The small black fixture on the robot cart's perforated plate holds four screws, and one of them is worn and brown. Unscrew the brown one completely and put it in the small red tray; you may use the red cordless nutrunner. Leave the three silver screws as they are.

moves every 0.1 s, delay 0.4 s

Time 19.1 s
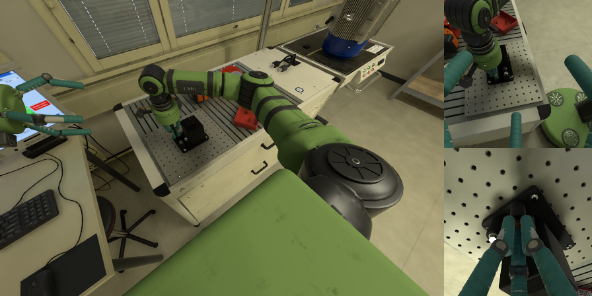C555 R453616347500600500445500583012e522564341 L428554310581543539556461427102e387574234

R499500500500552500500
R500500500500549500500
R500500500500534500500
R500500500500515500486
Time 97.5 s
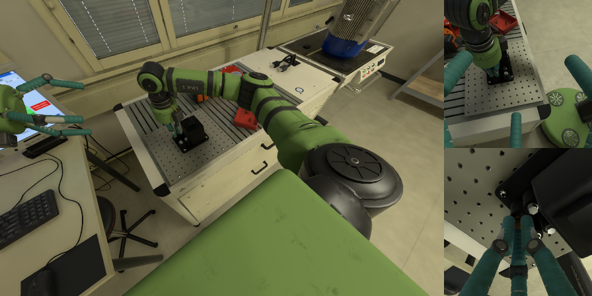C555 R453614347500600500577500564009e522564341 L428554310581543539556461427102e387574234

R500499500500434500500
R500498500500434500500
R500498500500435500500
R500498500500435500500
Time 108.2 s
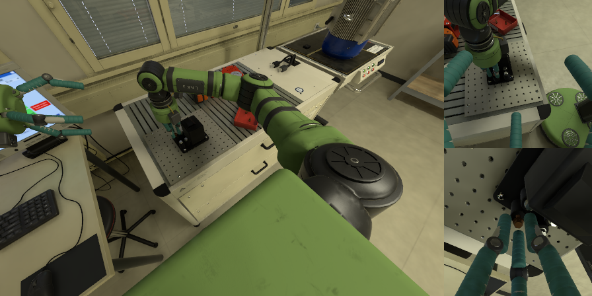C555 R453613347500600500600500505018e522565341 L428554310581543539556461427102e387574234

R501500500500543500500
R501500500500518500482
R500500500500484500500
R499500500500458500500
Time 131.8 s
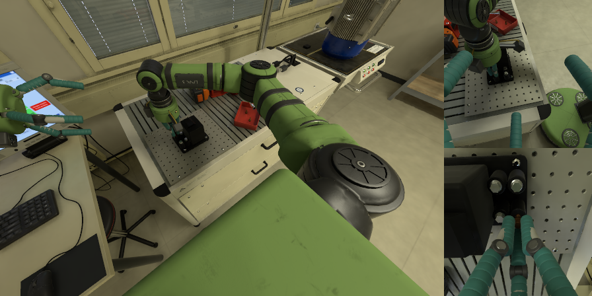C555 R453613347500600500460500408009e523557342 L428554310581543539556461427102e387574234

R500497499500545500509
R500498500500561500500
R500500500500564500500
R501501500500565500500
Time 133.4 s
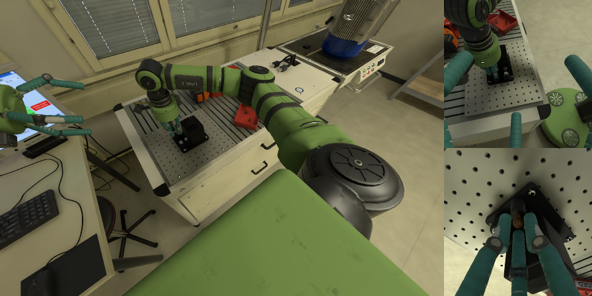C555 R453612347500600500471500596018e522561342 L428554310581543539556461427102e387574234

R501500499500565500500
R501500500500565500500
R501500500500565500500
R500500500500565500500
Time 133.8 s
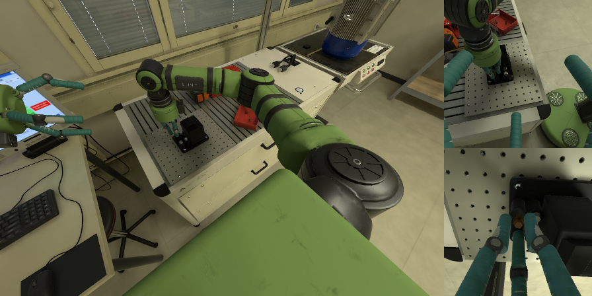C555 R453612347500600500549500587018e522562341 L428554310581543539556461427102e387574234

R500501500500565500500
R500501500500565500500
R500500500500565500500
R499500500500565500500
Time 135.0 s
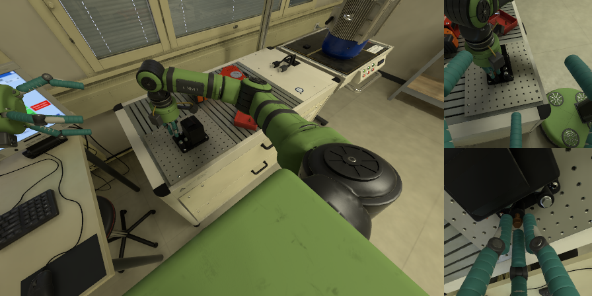C555 R453612347500600500565500424009e522567340 L428554310581543539556461427102e387574234

R500500499500435500500
R500499499500435500500
R500499499500435500500
R500499499500434500500
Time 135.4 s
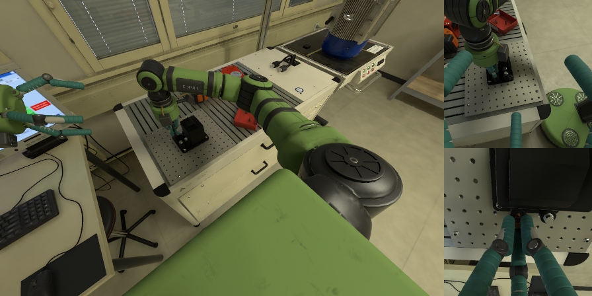C555 R453612347500600500599500489009e522565341 L428554310581543539556461427102e387574234

R500499499500434500500
R500499499500435500500
R500499499500435500500
R500499499500435500500
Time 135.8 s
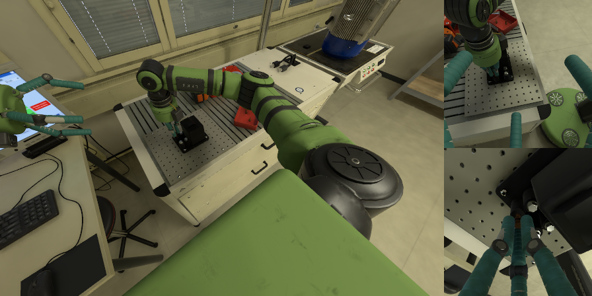C555 R453612347500600500577500564009e523563341 L428554310581543539556461427102e387574234

R500499499500435500500
R500499499500435500500
R500498499500435500500
R500498499500434500500
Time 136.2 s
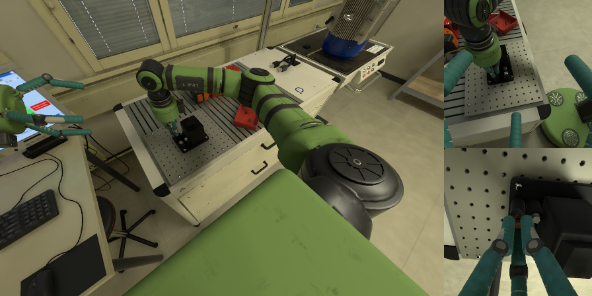C555 R453612347500600500507500600009e523561341 L428554310581543539556461427102e387574234

R500498499500434500500
R500498500500435500500
R500498500500435500500
R500497500500435500500
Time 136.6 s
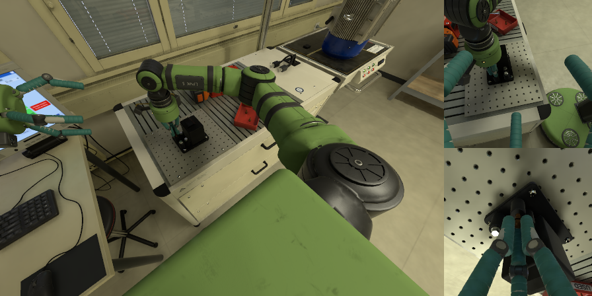C555 R453612347500600500433500574009e523560342 L428554310581543539556461427102e387574234

R500497500500435500500
R500497500500435500500
R500497500500435500500
R500497499500435500500
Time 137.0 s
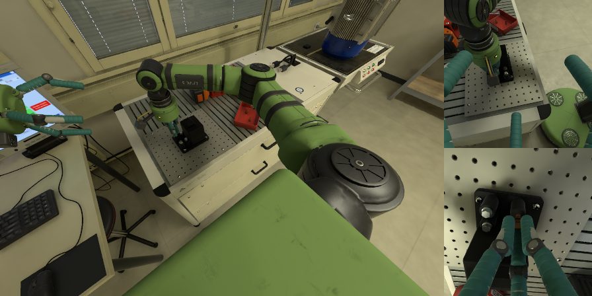C555 R453612347500600500400500503009e523559342 L428554310581543539556461427102e387574234

R500497499500438500500
R500497499500457500500
R500497499500478500500
hold
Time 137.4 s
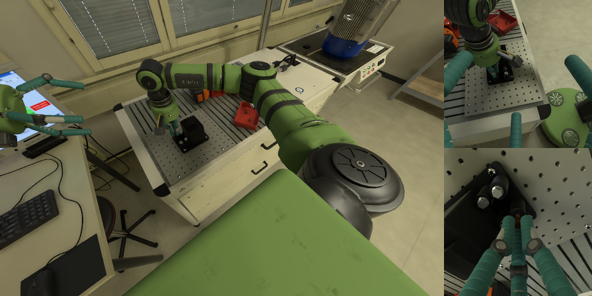C555 R453612347500600500429500430009e523558342 L428554310581543539556461427102e387574234

hold
hold
R500499499
hold
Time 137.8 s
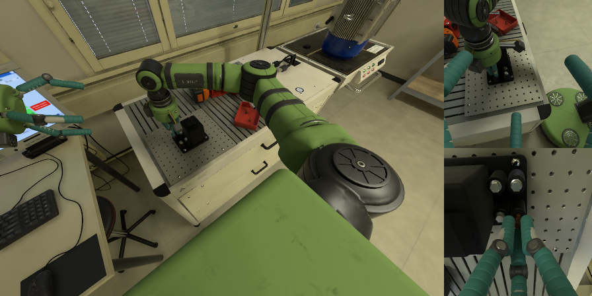C555 R453612347500600500460500408009e523557342 L428554310581543539556461427102e387574234

hold
hold
R500500500
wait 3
R500500499500504500514
R500499499500522500509
R500498499500544500500
R501498500500559500500
R501499500500564500500
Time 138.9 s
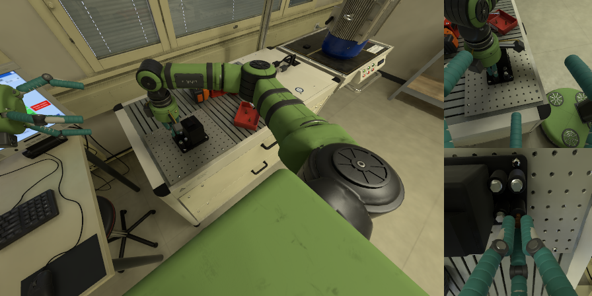C555 R453612347500600500460500408009e522557342 L428554310581543539556461427102e387574234

R501500501500565500500
R500500500500565500500
R500500500500565500500
R500501500500565500500
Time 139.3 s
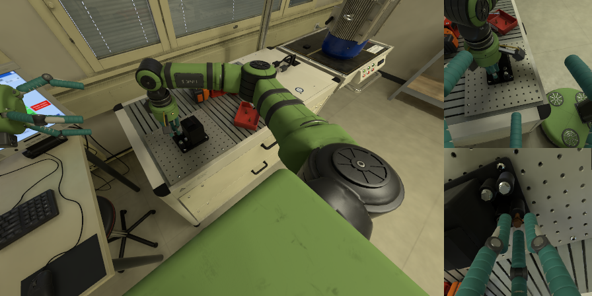C555 R453612347500600500419500441018e523558342 L428554310581543539556461427102e387574234

R500501500500565500500
R500501500500565500500
R500500500500565500500
R500500500500565500500
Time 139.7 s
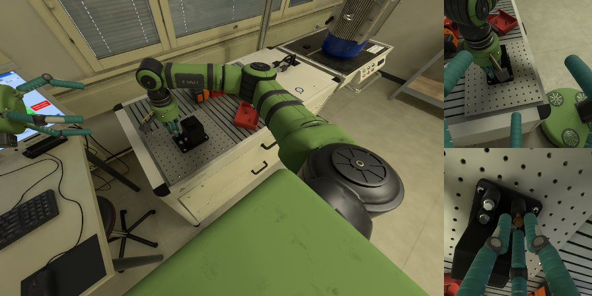C555 R453612347500600500402500517018e523559342 L428554310581543539556461427102e387574234

R500500499500565500500
R500501499500565500500
R500501499500565500500
R500501500500565500500
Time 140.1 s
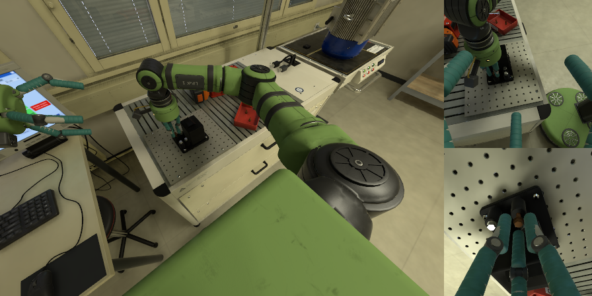C555 R453612347500600500444500583018e523560342 L428554310581543539556461427102e387574234

R500500500500565500500
R500500500500565500500
R500500500500565500500
R500501501500565500500
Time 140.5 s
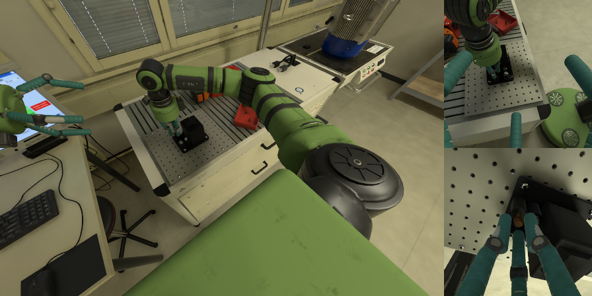C555 R453612346500600500521500598018e523562342 L428554310581543539556461427102e387574234

R499501501500565500500
R499501500500565500500
R500500500500565500500
R500500500500565500500
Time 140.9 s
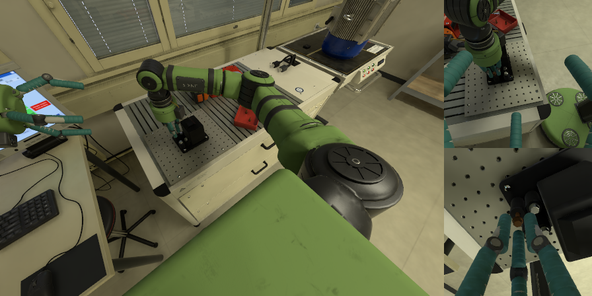C555 R453612347500600500585500553018e522564341 L428554310581543539556461427102e387574234

R500500500499565500500
R500500500499562500500
R500500500500543500500
R500501500500518500482
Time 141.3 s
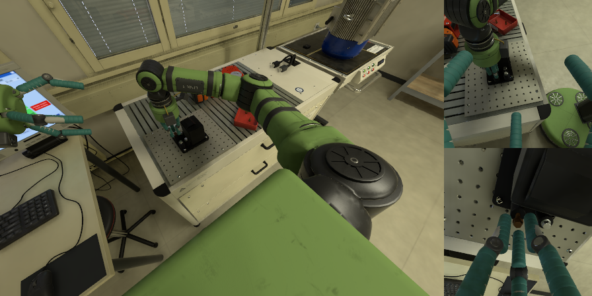C555 R453612347500600501597500475018e522566341 L428554310581543539556461427102e387574234

R500500500500484500500
R500500500500457500500
R500499499500441500500
R500499500500436500500
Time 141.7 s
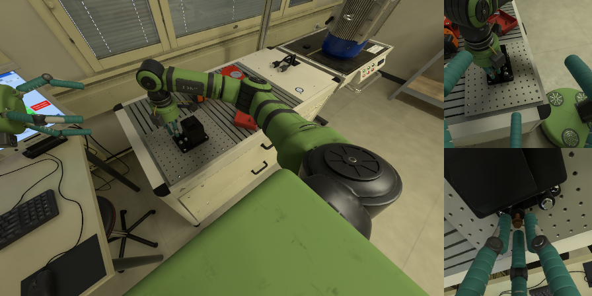C555 R453612347500600500561500421018e521567340 L428554310581543539556461427102e387574234

R500499500500435500500
R500499500500435500500
R500499500500435500500
R500499500500435500500
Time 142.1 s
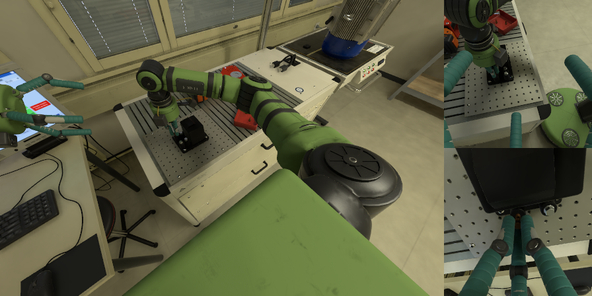C555 R453613347500600500592500460009e522566341 L428554310581543539556461427102e387574234

R500499500500435500500
R500498500500435500500
R500498500500435500500
R500498500500435500500
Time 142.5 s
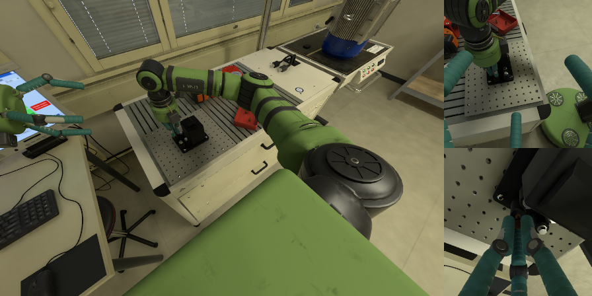C555 R453613347500600500592500538009e522564341 L428554310581543539556461427102e387574234

R500498500500434501500
R500498500500434501500
R500500499500435500500
R500500500500435500500
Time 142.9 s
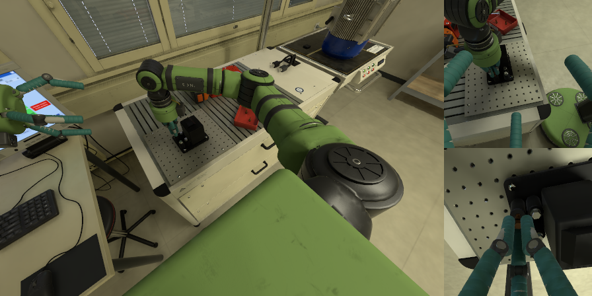C555 R453612347500600500536500593009e522562341 L428554310581543539556461427102e387574234

R500499500500435500500
R500499500500435500500
R501499500500435500500
R501500500500435500500
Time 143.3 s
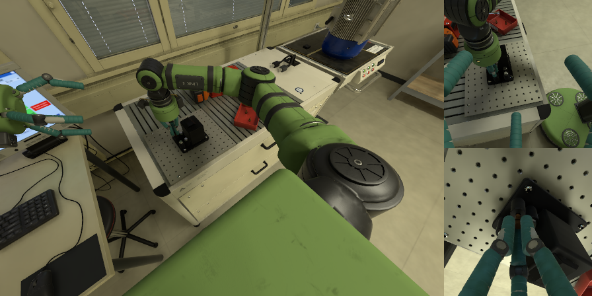C555 R453612347500600500458500591009e522560342 L428554310581543539556461427102e387574234

R500500500500435500500
R500500500500435500500
R500499500500435500500
R500499500500435500500
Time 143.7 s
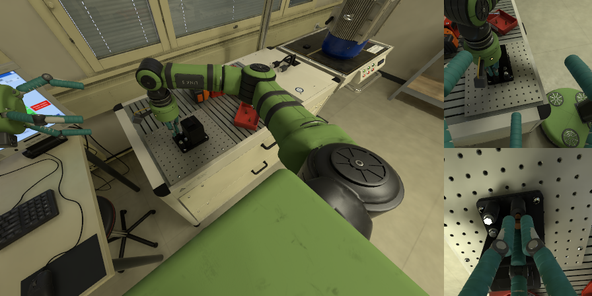C555 R453612347500600500405500532009e523559342 L428554310581543539556461427102e387574234

R500499500500435500500
R500500500500438500500
R500500500500457500500
hold
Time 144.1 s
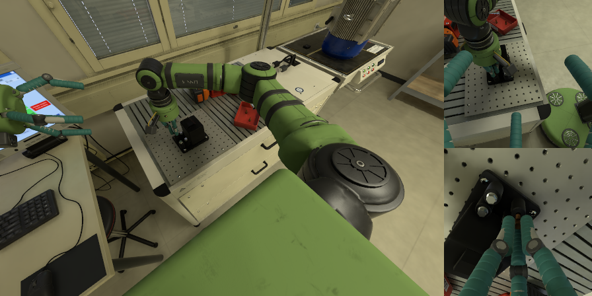C555 R453612347500600500411500454009e523558342 L428554310581543539556461427102e387574234

R499500500500494500500
hold
hold
hold
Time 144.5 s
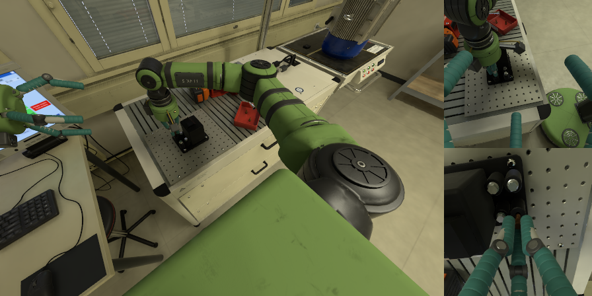C555 R453611347500600500458500409009e523557342 L428554310581543539556461427102e387574234

hold
hold
hold
R500501499
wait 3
R501495501500504500500
R501489501500508500500
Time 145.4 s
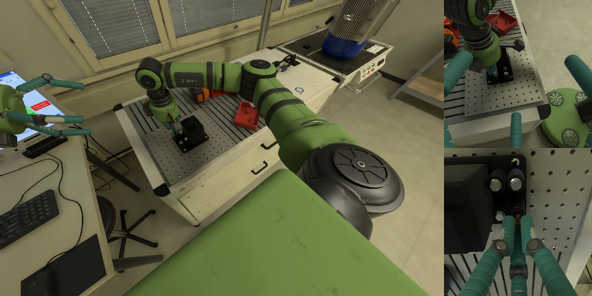C555 R453612347500600500460500408009e523557342 L428554310581543539556461427102e387574234

R501481501500513500500
R502476500500517500500
R505473502501520501500
R509473505503521501500
